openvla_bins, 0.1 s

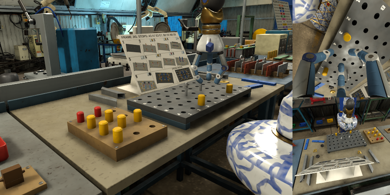R 215 -65 796, 3 95 30, -70 -19 69, 44, tips 0 -30 147, 26 15 146, -26 15 146. Base. Camera 298, -2 -96 -29

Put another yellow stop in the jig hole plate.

115 132 116 128 128 128 80 128 128 128 128 128 128 128 128 128 128 128 128
